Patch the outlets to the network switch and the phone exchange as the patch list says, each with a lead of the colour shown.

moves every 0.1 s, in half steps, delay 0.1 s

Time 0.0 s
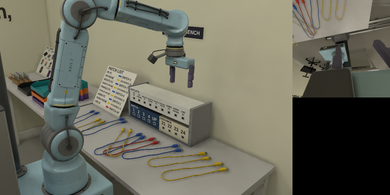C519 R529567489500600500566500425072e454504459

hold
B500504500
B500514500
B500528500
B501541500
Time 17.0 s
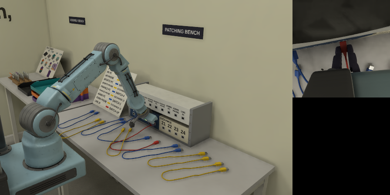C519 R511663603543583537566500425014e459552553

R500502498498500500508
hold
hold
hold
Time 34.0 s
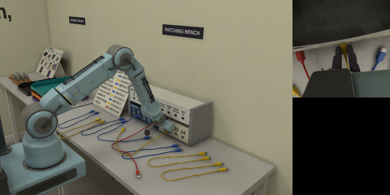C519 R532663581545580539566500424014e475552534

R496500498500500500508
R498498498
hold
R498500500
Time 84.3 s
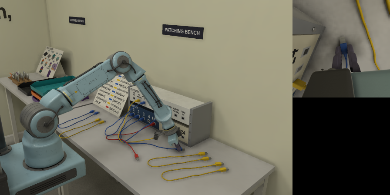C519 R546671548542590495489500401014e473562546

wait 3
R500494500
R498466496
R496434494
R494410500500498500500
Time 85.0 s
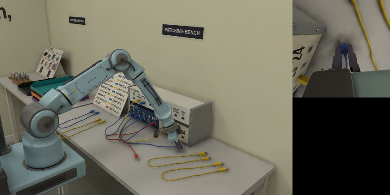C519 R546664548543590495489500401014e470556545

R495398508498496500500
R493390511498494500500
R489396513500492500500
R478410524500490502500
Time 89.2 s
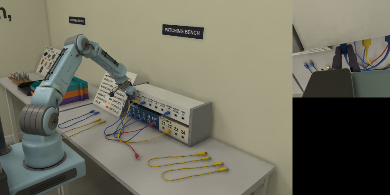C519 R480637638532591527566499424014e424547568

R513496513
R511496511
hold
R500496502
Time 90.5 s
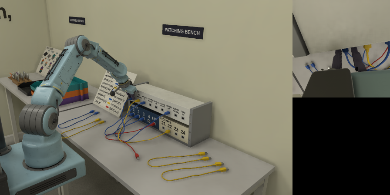C519 R480636639532591527566499425022e423547568

R496498500
R492484499
R488464495
R471466488502498498500
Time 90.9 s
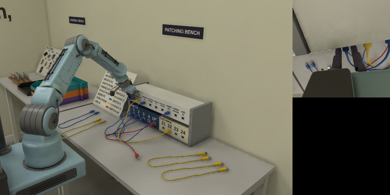C519 R479634638532591527566499425022e422545567

R441488482506496496500
R416514480506494496500
R410534478506494496500
R412546478506494494500
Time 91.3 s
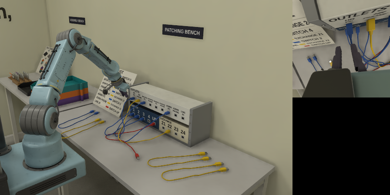C519 R465633635534589532568500427022e410538564

R412550476506494494500
R408552476506494496500
R408552476506494496500
R414556478506494494500
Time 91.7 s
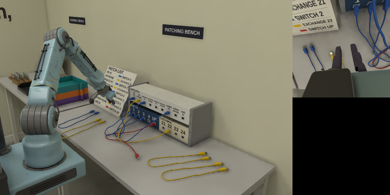C519 R445644630536586537572501430022e394540565

R428564481504494494500
R449568486502496496500
R469562490502498498500
R483546493
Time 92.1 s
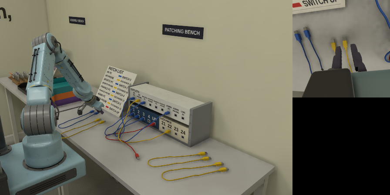C519 R431658626538583541574500433022e383549570

R496518498
hold
hold
R500500500
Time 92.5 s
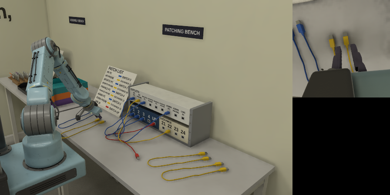C519 R430662625538583541574500433022e382551571

R502502500
R506518506
R513532509
R515532509
R511526507
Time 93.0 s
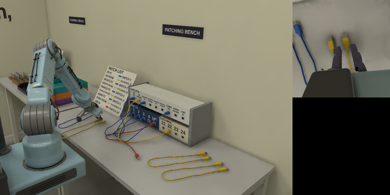C519 R432666626538583541574500433022e385555574

R506522506
R506520504
R504510502
hold
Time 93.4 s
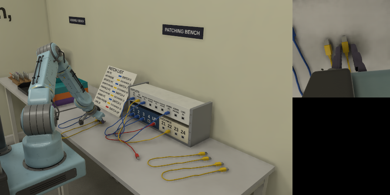C519 R434671628538583541574500433022e386558576

hold
R500500500500500500486
hold
hold
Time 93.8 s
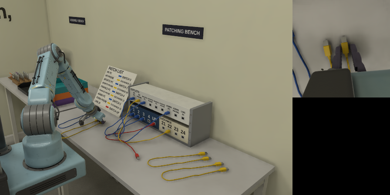C519 R434671628538583541574500433015e386558576

hold
hold
hold
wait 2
R502484498
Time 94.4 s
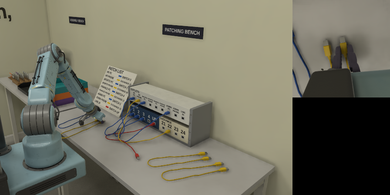C519 R434671628538583541574500433014e386558576

R504454498
R506422498
R508404495500502500500
R519400491
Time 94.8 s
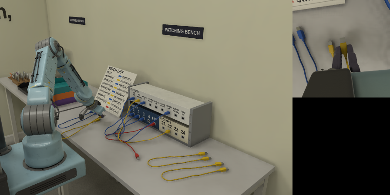C519 R435659627538583542574500433014e387551572

R537408483500502500500
R556428476
R574456471500504500500
R590472466
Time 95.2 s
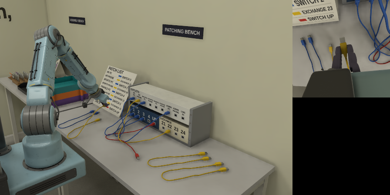C519 R447640622539583541572500431014e395534560

R593476461500504500500
R593478457500504500500
R595486457500504500500
R597490459500504502500
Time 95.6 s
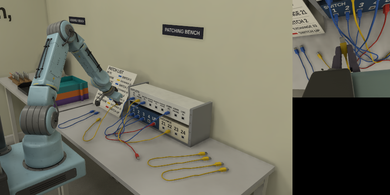C519 R467635613540583540570500429014e413529555

R597488459500504502500
R597484459500504500500
R594486463500504500500
R594492463500504500500
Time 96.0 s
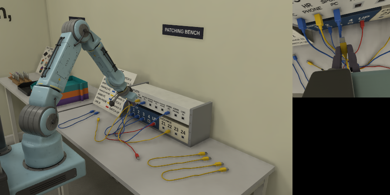C519 R489632604541583538568500427014e432528547

R593506461500506500500
R576532469
R549566482
R528582492500502500500
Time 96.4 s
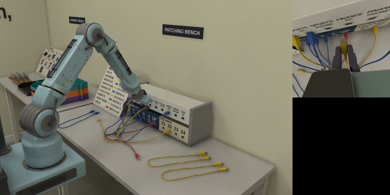C519 R505640597541583537566500425014e447533544

R518576499
R518566499
R520568497
R523564490
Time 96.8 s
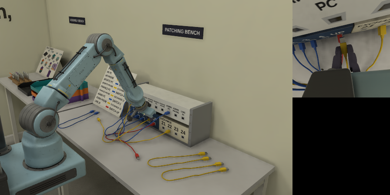C519 R510656597542583537566500425014e455545550

R529550480
R534532470
R537518463
R534508466
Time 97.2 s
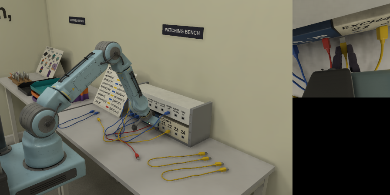C519 R516664592542583537566500425014e461550549

R528502468
R518498477
hold
hold
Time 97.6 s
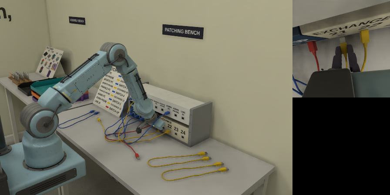C519 R521664586542583537566500425014e468551543

hold
hold
R500494502
R498490502
R500492502
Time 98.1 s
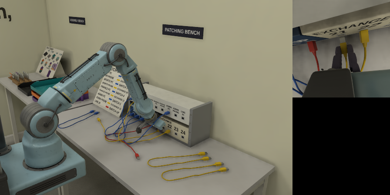C519 R521663586542583537566500425014e467550543

R504498504
R506500506
R509500507
R511500511
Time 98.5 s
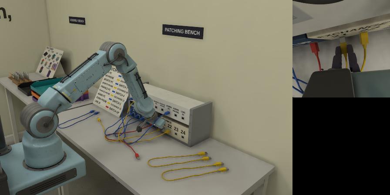C519 R522662587542583537566500425014e468550543

R515498513502500498500
R515498513
R515498513
hold
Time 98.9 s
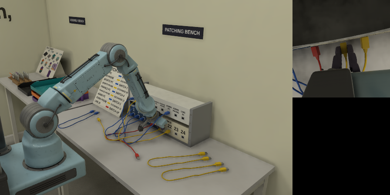C519 R524663589541583536565500424014e468552543

hold
R502498502
R498498496
R496498496
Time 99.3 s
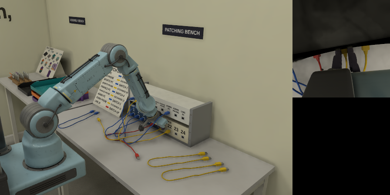C519 R524663589542583537566500424014e468552543

hold
hold
R496496496500500500514
R496496496500500500508
hold
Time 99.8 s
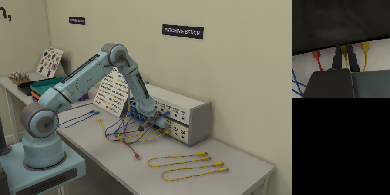C519 R524663589542583537566501425017e468551543

R500500498
R500500500
R496498502
R488484501
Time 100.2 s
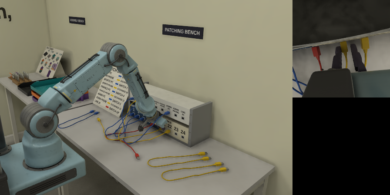C519 R523662589542583537566500425022e468551543

R478466498
R465462509
R448474534
R447468546498498500500
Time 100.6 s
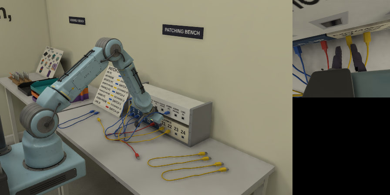C519 R516656592542583538566501425022e460545545

R457444539498496500500
R472416524500492500500
R479404514500490500500
R477410512500486500500
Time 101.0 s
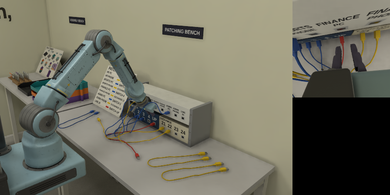C519 R508639598540583540570501428022e451534542

R461428519498480500500
R442460526498474500500
R420490534500466498500
R412510536500464498500
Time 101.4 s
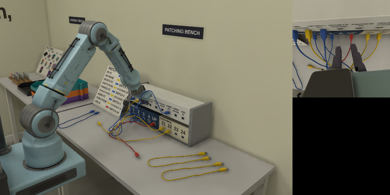C519 R496630604531582547582501443022e449527535

R411516538498464498500
R407518539498462498500
R403520539498462500500
R405520539498464500500
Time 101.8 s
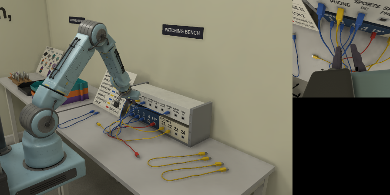C519 R475634613517583554595500469022e448528537

R404518537500464500500
R404516535500464500500
R406516535500462500500
R408518537500464500500
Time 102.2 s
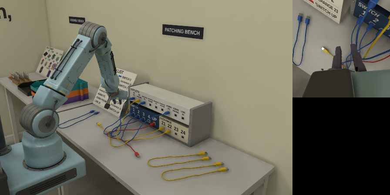C519 R454638621502583556600500497022e447531542

R410518536500464500500
R410522536500462500500
R420528534500464500500
R436548529500468500500
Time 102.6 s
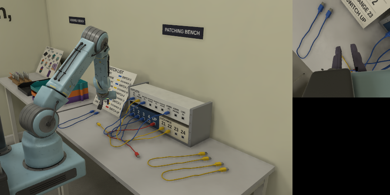C519 R435643629487583554597499525022e448538549

R455574519500476500500
R477582510500484502500
R488576501500488502500
R494554498502492500500
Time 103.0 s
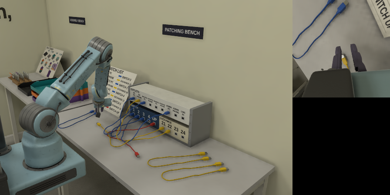C519 R428659631478583551592500539022e452552558

R496524498
hold
hold
hold
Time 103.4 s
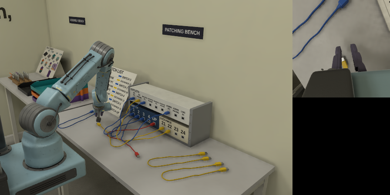C519 R427662631478583552592500540022e452554559

R506500477494492496500
R513502453490484495500
R516502443487480493500
R514504441485478493500
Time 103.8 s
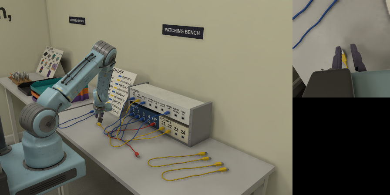C519 R430663623476587544587499549022e457552555

R510504447487478493500
R511504457490482495500
R506500477
R501500492496498500500
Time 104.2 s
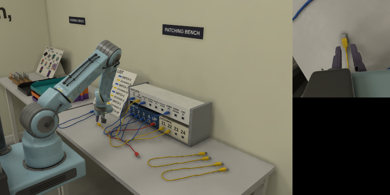C519 R432663614475590534580500559022e462552550

hold
R500502500500500500500
hold
R500500500
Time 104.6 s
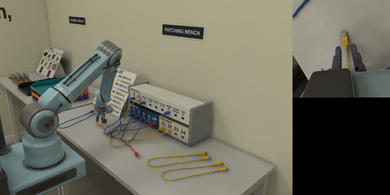C519 R432663614475591534580500560022e462552550

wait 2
R497518508
R491536517500502500500
R493536515
R496526506
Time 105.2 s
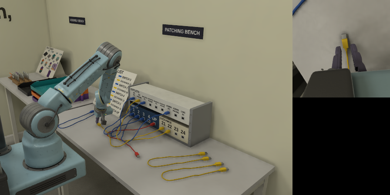C519 R431668616475591534581500559022e460556554

R500514500
hold
hold
R500500500500500500486
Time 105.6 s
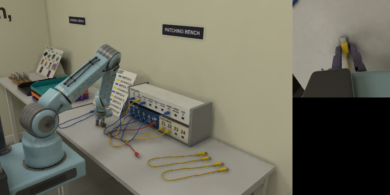C519 R430671616475591534581500559022e460557556

hold
hold
hold
hold
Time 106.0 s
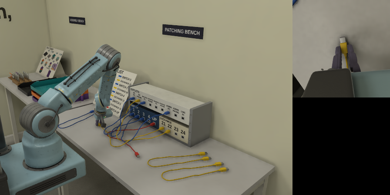C519 R430671616475591534581500559014e460557556

hold
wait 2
R494472494500502500500
R487446485500506500500
R475438460500514500500
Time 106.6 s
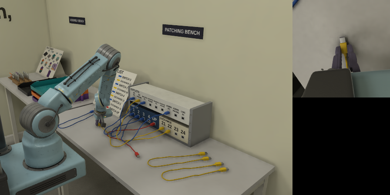C519 R430666615475591535582500558014e458551553

R465448436500522500500
R477446431500528500500
R499442436498532500500
R528442444498534500500
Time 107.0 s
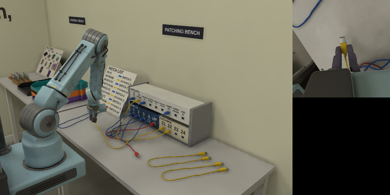C519 R425654602482590539591500542014e442532546

R546440449500534500500
R559442454500534500500
R563450459500534500500
R568458467498534500500
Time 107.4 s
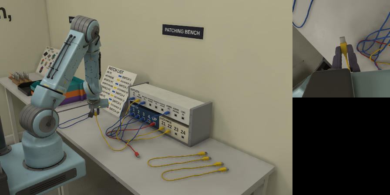C519 R433642592492591542598500520014e440523535

R574462473498534500500
R581470486500536500500
R582476496500534500500
R586480502500534500500
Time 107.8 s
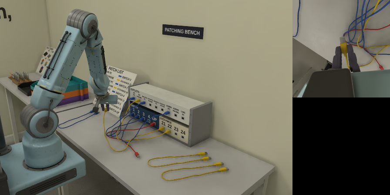C519 R452633586504591542599500489014e442517522

R588482502500536498500
R588484500500536498500
R588486498500534500500
R594488493500534500500
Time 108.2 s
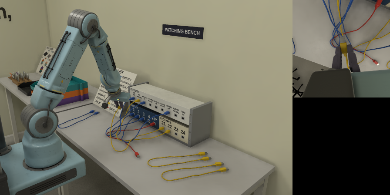C519 R471629586515591539593500463014e444518522

R596490495500534500500
R596496497500534498500
R596504499500532498500
R596512499500530500500
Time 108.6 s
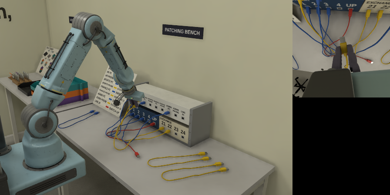C519 R493628585525591534580500441014e448522525

R598520497500528500500
R588528502500524498500
R573530509500518498500
R551524516
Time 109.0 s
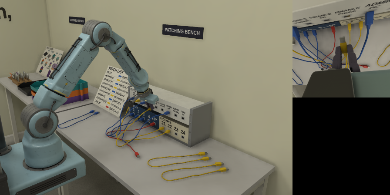C519 R513633586531591528567500426014e457530531

R531514518500502500500
R513506513
hold
hold
